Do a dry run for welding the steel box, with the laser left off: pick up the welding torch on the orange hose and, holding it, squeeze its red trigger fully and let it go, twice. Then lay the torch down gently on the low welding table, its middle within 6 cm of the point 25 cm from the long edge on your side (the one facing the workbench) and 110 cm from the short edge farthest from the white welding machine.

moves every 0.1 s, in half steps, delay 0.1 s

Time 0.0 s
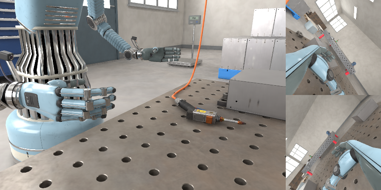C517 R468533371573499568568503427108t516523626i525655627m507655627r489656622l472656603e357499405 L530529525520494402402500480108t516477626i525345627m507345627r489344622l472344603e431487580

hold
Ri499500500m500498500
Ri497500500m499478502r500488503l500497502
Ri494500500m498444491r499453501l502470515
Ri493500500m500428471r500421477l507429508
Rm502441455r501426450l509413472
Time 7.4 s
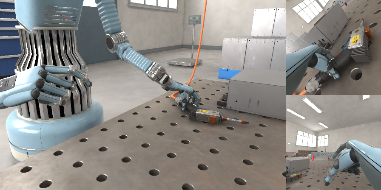C517 R455536372559560554579444476045t517542627i517637628m507569581r491563571l480560562e357497401 L551590481500600505404501471029t516431627i525386627m507386627r489384623l473386606e466515519

R519502518497502504500t499500500 L496502506480496494500
R527504525497502504500i500499500 L496498506472494493500
R531506530495502504500i500500499 L495496504467492491500
R536506534494502507500t500503500i500497500m500499499r499500499l500500499 L496496502465492487500
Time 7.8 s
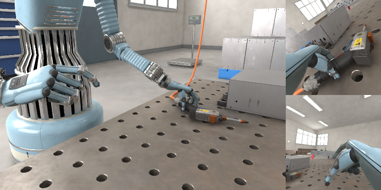C517 R461538377558563552581446476045t516542627i517637628m507569581r491563571l480560562e356497403 L551590481506599486406501467029t517431627i525386628m507386627r489385622l473384606e462516524

R537506536494504507500t500501500i499500500m500499500r499500500l501500500 L496494502463492486500
R537508536496504506500i500499500e503512516 L496492502463492486500r500505499l499503501e477500526
R537508536496504506500m500500501l501500501e507512515 L496494502463494486500e484498527
R538506535494502505500e507510510 L495492498463494486500
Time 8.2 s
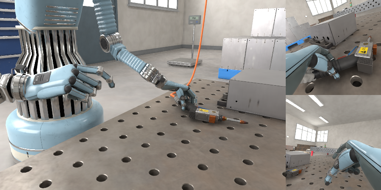C517 R469540385555568548583450476043t516543628i516635627m507569581r490563571l479560562e357499405 L551589481517591462408501462027t518430627i525384629m507388627r489389621l472384606e457516529

R538506535494502505500t500501500i500499500 L490486493468494488500t499487497m500506499r500503501e482500517
R538506535494504507500 L479456474486496493500t500486496i499520495m500506499r500503501l500502500e483498517
R539506537494504507500 L467424453504500498500e490498516
R537506538494502505500 L457420436514506496500t500486496r500503500e488500503
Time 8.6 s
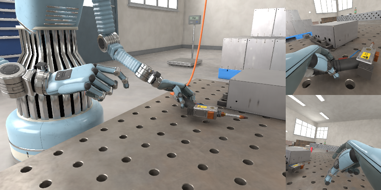C517 R478542392553573544585453476042t516543628i516635627m507569582r490563571l479560563e359501406 L546580474522586454409501459027t517430627i525384629m507389627r489392622l472385606e453516533

R537508538494502505500i500499500 L452430434519512489500r500501500e491502495
R538506535494502507500t500501500 L452446434518520481500e492502493
R538506535496502506500 L456466439514524478500r500498500e492500493
R538510535495502504500 L455478441513524476500e509500496
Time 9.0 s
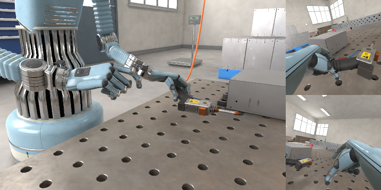C517 R487544400550577540587456477041t516544628i516634627m507569582r490563572l479560563e364502405 L536570461526590464405516473027t517430627i525384629m507389627r489393622l472385606e451516531

R538508535495502504500 L458478442513524476500r500501500e518500496
R538508533497502504500 L459482444513524476500e508502489
R538510533497502504500 L459482444513524476500e501502484
R539512532 L456480443513524476500e501502484
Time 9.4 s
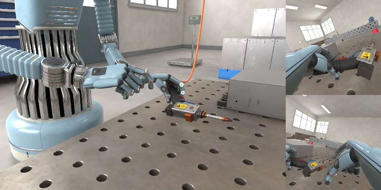C517 R496547408548579538588458476041t516544628i516634627m507569582r490563572l479560563e371504404 L527567448536588470407536493027t517430627i525384629m507389627r489393622l472385606e453516528

R539510531 L456480443513524476500r500499500
R532512527 L457482445512524479500
R528510522 L460482448512522479500
R522506519 L465484457509518482500r500501500
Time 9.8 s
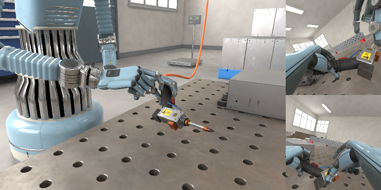C517 R504549414548579537588458476041t516544628i516634627m507569582r490563572l479560563e378507406 L518563436546585474415551515027t517430627i525384629m507389627r489392622l472385606e454516524

R515504513 L474488468505514487500
R508502507 L488488484501508493500
hold
hold
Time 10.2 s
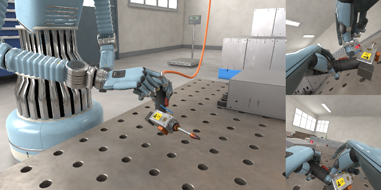C517 R506550416548579537588458476041t516544628i516634627m507569582r490563572l479560563e380508407 L515562432550583474420555523027t517430627i525384629m507389627r489393622l473385606e454517522

L498496501496500500500
hold
L498494501496500500500
hold
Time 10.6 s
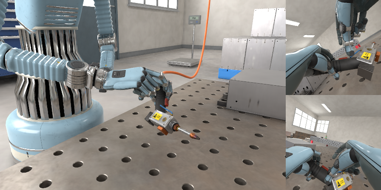C517 R506550415548579537588458476041t516544628i516634627m507569582r490563572l479560563e380508407 L514562432550583474420555522027t517430627i525384629m507389627r489393622l473385606e454517522

L498494501496500500500
L498494501
hold
hold
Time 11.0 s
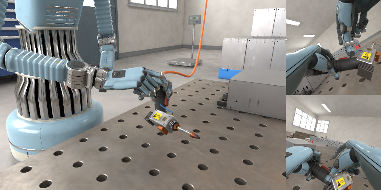C517 R506550415548579537588458476041t516544628i516634627m507569582r490563572l479560563e380508407 L514562432549583473420555522027t517430627i525384629m507389627r489393622l473385606e454517522

hold
hold
hold
hold
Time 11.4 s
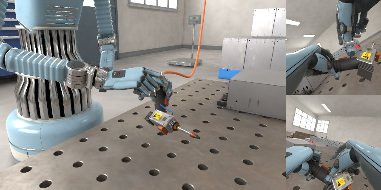C517 R506550415548579537588458476041t516544628i516634627m507569582r490563572l479560563e380508407 L514562432549583473420555522027t517430627i525384629m507389627r489393622l473385606e454517522

hold
hold
hold
hold
